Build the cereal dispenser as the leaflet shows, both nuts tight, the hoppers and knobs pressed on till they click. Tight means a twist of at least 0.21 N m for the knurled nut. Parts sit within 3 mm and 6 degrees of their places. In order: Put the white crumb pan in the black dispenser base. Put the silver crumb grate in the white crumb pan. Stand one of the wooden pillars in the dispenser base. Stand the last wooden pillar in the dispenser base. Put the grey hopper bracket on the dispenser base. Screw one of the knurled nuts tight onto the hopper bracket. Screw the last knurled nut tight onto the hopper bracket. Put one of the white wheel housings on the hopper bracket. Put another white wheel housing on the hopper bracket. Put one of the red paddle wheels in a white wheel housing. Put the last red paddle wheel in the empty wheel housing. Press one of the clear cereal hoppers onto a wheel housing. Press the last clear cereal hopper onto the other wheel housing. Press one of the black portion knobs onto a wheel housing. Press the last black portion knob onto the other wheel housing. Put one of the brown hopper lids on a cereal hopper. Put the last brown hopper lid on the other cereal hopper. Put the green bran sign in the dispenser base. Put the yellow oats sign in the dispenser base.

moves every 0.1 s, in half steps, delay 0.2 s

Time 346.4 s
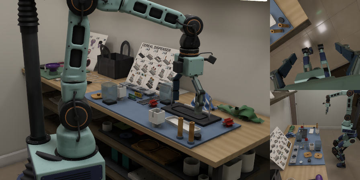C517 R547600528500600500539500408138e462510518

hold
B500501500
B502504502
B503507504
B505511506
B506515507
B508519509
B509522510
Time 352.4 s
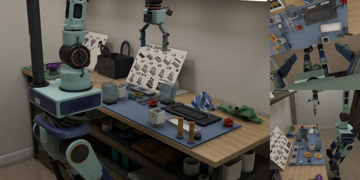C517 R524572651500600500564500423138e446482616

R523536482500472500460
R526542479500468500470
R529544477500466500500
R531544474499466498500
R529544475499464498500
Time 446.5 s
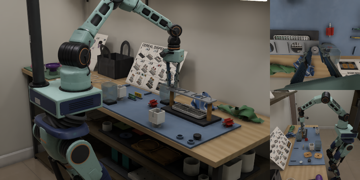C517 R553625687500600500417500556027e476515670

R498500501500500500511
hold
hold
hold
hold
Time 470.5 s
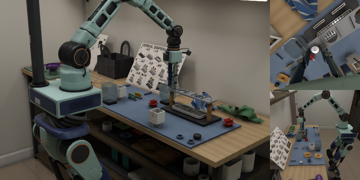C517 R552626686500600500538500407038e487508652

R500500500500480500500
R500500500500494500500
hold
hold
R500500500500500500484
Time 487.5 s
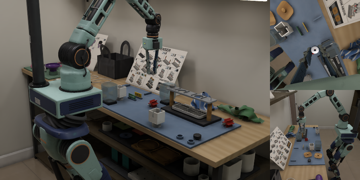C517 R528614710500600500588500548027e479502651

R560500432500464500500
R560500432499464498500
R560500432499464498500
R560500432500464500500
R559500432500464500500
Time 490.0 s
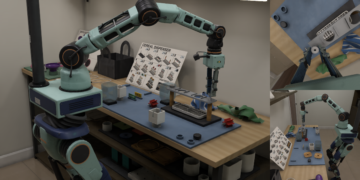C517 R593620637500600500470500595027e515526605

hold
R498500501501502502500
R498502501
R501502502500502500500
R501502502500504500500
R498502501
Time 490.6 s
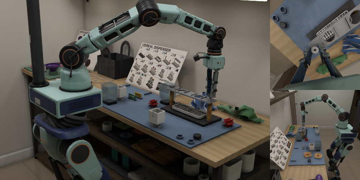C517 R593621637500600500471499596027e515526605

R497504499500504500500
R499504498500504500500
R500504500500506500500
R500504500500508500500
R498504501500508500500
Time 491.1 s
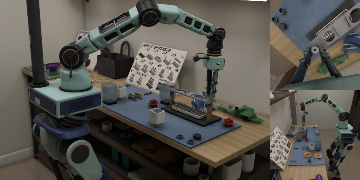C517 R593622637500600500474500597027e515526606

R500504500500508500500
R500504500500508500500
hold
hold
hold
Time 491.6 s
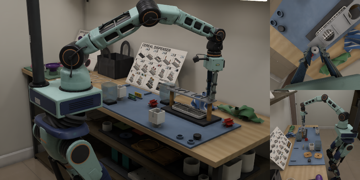C517 R593623637500600500482499598027e515526606

R500502500
R500506500
R499508498
R500508500
hold
hold
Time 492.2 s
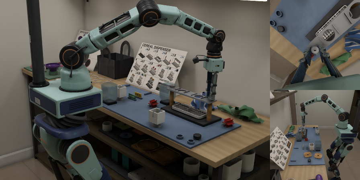C517 R593624637500600500482500598027e515527606

R500504500500516500500
R499504498500534500500
R500504500500552500500
R500504500500568500500
R500504500501586502500
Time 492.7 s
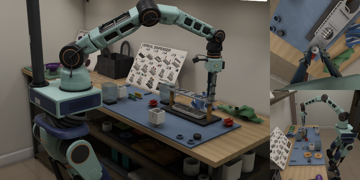C517 R593624637500600500499500600027e515526607

R499504498501600502500
R499504498500606500500
R499504498498606501500
R499504498498606501500
R499504498498608501500
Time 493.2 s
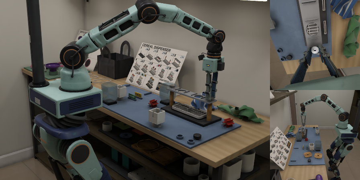C517 R593624637500600501574499567027e514524612

R499504498498608501500e497496519
R497504499498608501500
R497504499501608502500
R497504499501608502500
R497504499499608503500
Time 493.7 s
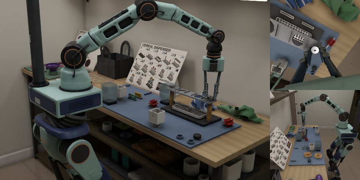C517 R593624637500600500597500475027e513523618

R497504499499608503500
R497504499498608501500
R497502499500608500500
R497504499501606502500
R497504499499606503500
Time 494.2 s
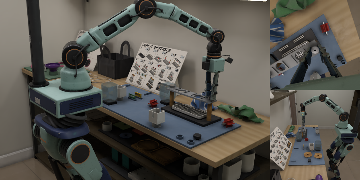C517 R593624637501600500531500405027e512522624

R497502499499608503500
R497502499500606500500
R497502499500608500500
R497502499498606501500
R498502501499604503500
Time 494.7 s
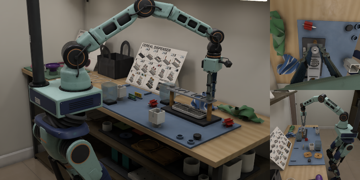C517 R593624637500600500437501422027e511523631

R498502501501606502500
R500502500500608500500
R500502500498606501500
R500502500498608501500
R500502500498606501500
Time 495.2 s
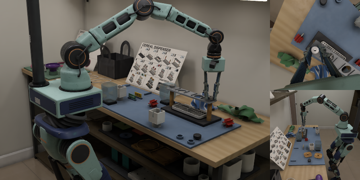C517 R593625637500600501400500509027e510525637

R500502500500604500500
R500502500500604500500
R500502500500594500500
R500502500498578501500
R500502500500560500500
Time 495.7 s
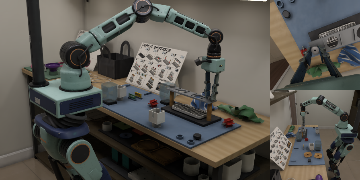C517 R593625637500600500451500587027e510528643

R500502500500544500500
R500502500500522500500
hold
hold
R500502500500500500515
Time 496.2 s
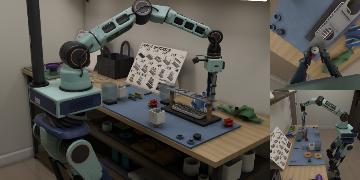C517 R593625637500600500491500600027e509529646

R500502500500500500511
hold
hold
hold
hold
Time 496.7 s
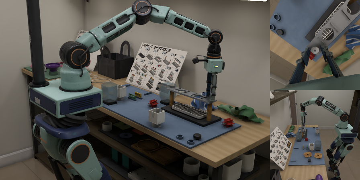C517 R593625637500600500491500600042e509529646

hold
R500500500500500500506
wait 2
R500500500500486500500
R500500500500468500500
R500500500500450500500
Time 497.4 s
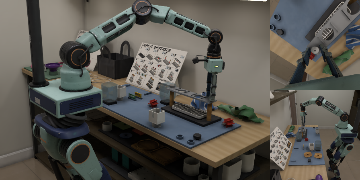C517 R593625637500600500491500600038e509529646

R500500500500434500500
R500500500500420500500
R500500500500406500500
R500500500500402500500
R500500500500402500500
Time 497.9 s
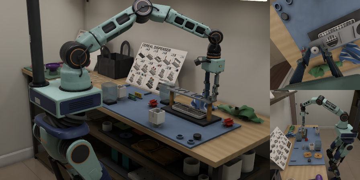C517 R593625637500600500442500582038e510528643

R500500500500400500500
R499500498500400500500
R500500500500400500500
R500500500500400500500
R498500501500398500500
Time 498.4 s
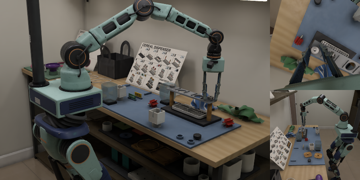C517 R593625637500600500400500502038e510525637

R497500499500398500500
R500500500500400500500
R503500501500398500500
R502498499500400500500
R499498498500400500500
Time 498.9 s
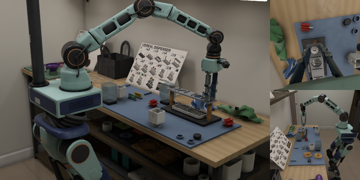C517 R593625637500600500440500420038e511523631

R497500499500398500500
R499502498500400500500
R500500500501400502500
R500500500501398502500
R500500500500400500500
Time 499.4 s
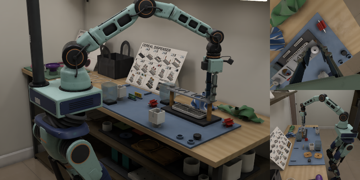C517 R593625637501600500529500404038e512522625

R500500500500400500500
R500500500500400500500
R502502499500398500500
R502500499500400500500
R502500499500398500500
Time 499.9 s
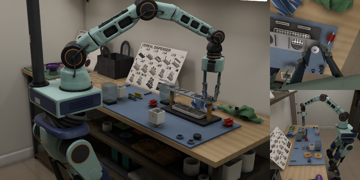C517 R593625637500600500595500468038e513523619

R500500500500400500500
R500500500500400500500
R498500501500402500500
R498500501500400500500
R500500500500400500500
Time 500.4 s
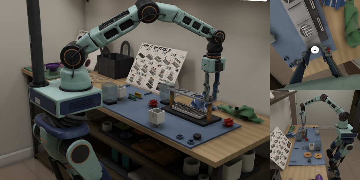C517 R593625637500600500582500557038e514524613

R500500500500400500500
R503500501502414499500
R501500502501426502500
R500500500500444500500
R498502501500460500500
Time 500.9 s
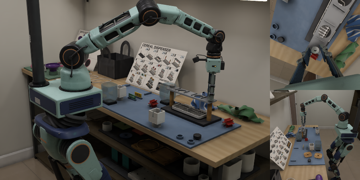C517 R593625637500600500505500600038e515526607

R500500500500478500500
hold
R500500500
hold
R500500500500500500482
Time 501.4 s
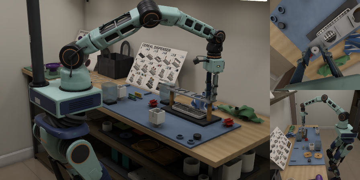C517 R593625637500600500473500596038e516527605

hold
hold
hold
hold
hold
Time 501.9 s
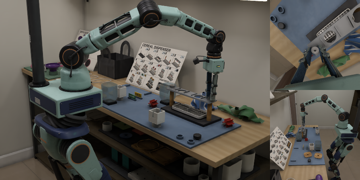C517 R593625637500600500473500596027e516527605

R500500500500500500493
R500500500500500500504
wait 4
R500498500500516500500
R500498500500532500500
R500500500500550500500
R499500498500566500500
R499500498500582500500
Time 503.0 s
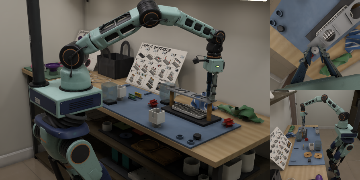C517 R593625637500600500484500599026e516527606

R499500498500594500500
R499500498500600500500
R499500498500598500500
R499500498498602501500
R499500498498602501500
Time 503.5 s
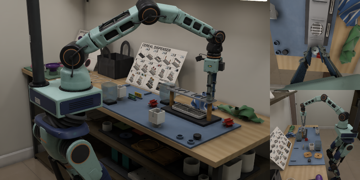C517 R593625637500600501558500581026e515525611

R499500498498604501500
R499500498498602501500
R499500498498602501500
R497500499498600501500
R497500499498602501500
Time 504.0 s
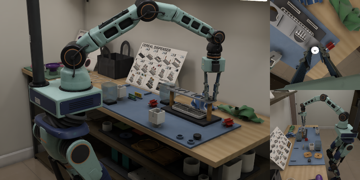C517 R593625637500600501600500499026e513523617

R497500499500602500500
R497500499500600500500
R497500499499600503500
R497500499499600503500
R497500499500602500500
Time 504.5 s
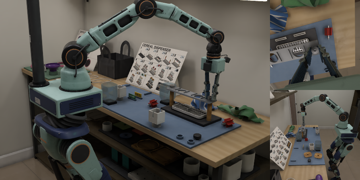C517 R593625637501600501558500418026e512522623

R497500499500600500500
R497500499501602502500
R497500499499602503500
R497500499498602501500
R497500499500602500500
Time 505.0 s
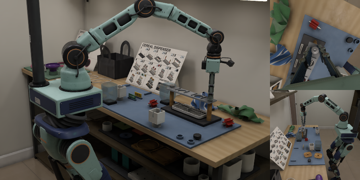C517 R593625637500600500468501405026e511523630

R498500501500602500500
R498500501498600501500
R498500501498600501500
R498500501500602500500
R498500501500600500500
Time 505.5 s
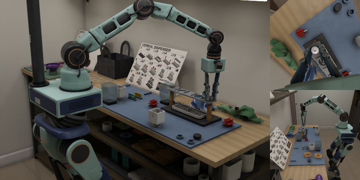C517 R593625637500600500404500471026e510525636

R500500500500602500500
R500500500500602500500
R500500500500602500500
R500500500500598500500
R500500500500588500500
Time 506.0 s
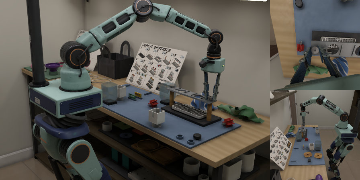C517 R593625637500600500421500561026e510527642

R500500500500576500500
R500500500500556500500
R502500499500540500500
R502500499500522500500
hold
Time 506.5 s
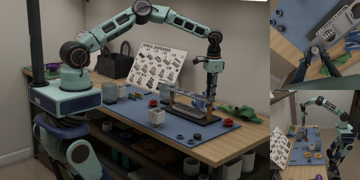C517 R593625637500600500485500599026e509529646

hold
R502500499500500500514
R502500499500500500512
R500500500
hold
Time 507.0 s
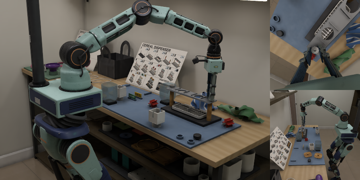C517 R593625637500600500494500600028e509530647

hold
hold
R500500500500484500500
R499500498500468500500
R499500498500450500500
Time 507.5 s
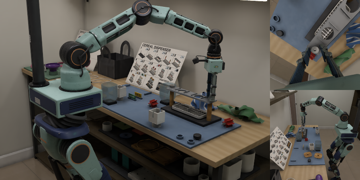C517 R593625637500600500493500600039e509530647

R498500501500434500500
R498498501500418500500
R500500500500408500500
R502500499500400500500
R501500502500400500500
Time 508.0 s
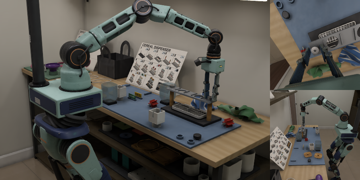C517 R593625637500600500437500578039e510528644

R500498500500398500500
R500500500500400500500
R500500500500398500500
R498500501500400500500
R498498501500400500500
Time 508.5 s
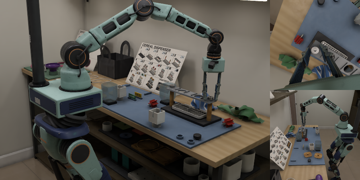C517 R593625637500600500400500495039e510525638

R498500501500398500500
R500500500500398500500
R499500498500402500500
R499500498500400500500
R500500500500398500500
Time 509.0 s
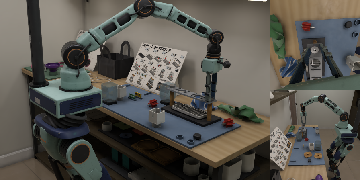C517 R593625637500600500445500416039e511523632

R500500500500398500500
R500500500500400500500
R500500500500400500500
R502500499500398500500
R501500497500400500500
